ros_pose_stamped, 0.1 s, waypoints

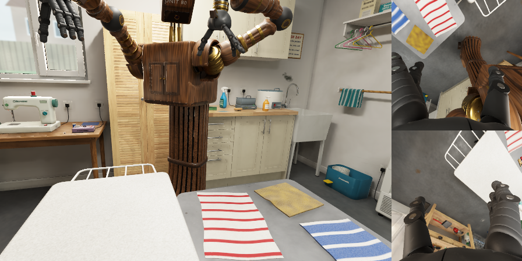R 676 14 1334, 0 0 -100, 0 100 0, 126, tips 0 -75 145, 23 74 147, 0 74 147, -23 74 147. L 251 335 1331, 2 -4 -100, 2 -100 4, 126, tips 0 76 145, 23 -102 130, 0 -74 147, -23 -102 130. Camera 1038 668 1220, -86 -45 -24, -47 88 3
right_pose: {position: {x: 0.6759, y: 0.0145, z: 1.3343}, orientation: {x: 0.000, y: -1.000, z: 0.000, w: 0.000}}
right_gripper: {position: 0.1261}
right_thumb: {thumb_x: 0.0000, thumb_y: -0.0753, thumb_z: 0.1451}
right_index: {index_x: 0.0230, index_y: 0.0736, index_z: 0.1467}
right_middle: {middle_x: 0.0000, middle_y: 0.0736, middle_z: 0.1467}
right_ring: {ring_x: -0.0230, ring_y: 0.0736, ring_z: 0.1467}
left_pose: {position: {x: 0.2514, y: 0.3349, z: 1.3305}, orientation: {x: 1.000, y: 0.011, z: 0.009, w: 0.022}}
left_gripper: {position: 0.1261}
left_thumb: {thumb_x: 0.0000, thumb_y: 0.0755, thumb_z: 0.1450}
left_index: {index_x: 0.0230, index_y: -0.1016, index_z: 0.1301}
left_middle: {middle_x: 0.0000, middle_y: -0.0741, middle_z: 0.1465}
left_ring: {ring_x: -0.0230, ring_y: -0.1016, ring_z: 0.1301}

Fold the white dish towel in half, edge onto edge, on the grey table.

right_pose: {position: {x: 0.6758, y: 0.0145, z: 1.3338}, orientation: {x: 0.000, y: -1.000, z: 0.000, w: 0.000}}
left_pose: {position: {x: 0.2604, y: 0.3348, z: 1.3287}, orientation: {x: 0.999, y: 0.015, z: 0.017, w: 0.030}}
left_thumb: {thumb_x: 0.0000, thumb_y: 0.0758, thumb_z: 0.1449}
left_index: {index_x: 0.0230, index_y: -0.1030, index_z: 0.1292}
left_ring: {ring_x: -0.0230, ring_y: -0.1030, ring_z: 0.1292}
